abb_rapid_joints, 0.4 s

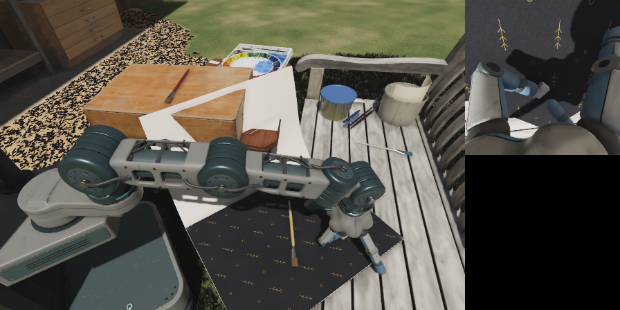R joints 31 2 85 24 -16 64 -21, 707 -357 15, 15 5 -99, 99 3 15, 28, tips 0 -24 128, 124 0 138, 0 23 127, -124 0 138. Torso joints 251. Camera 290 -564 705, 30 66 -69, 88 -47 -6
MoveAbsJ [31.3,2.1,84.6,24.3,-16.2,64.4,-20.5], vmax, fine, tool0;
g_MoveTo 28.1;
Set_thumb [0.0,-23.6,127.8];
Set_index [124.1,0.0,138.0];
Set_middle [0.0,23.5,127.5];
Set_ring [-124.2,0.0,137.8];
Set_torso [250.5];

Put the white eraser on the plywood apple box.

MoveAbsJ [31.3,2.1,85.1,24.9,-15.6,63.3,-21.1], vmax, fine, tool0;
g_MoveTo 28.8;
Set_thumb [0.0,-22.9,127.6];
Set_index [123.8,0.0,138.2];
Set_middle [0.0,24.3,127.9];
Set_ring [-123.6,0.0,138.3];
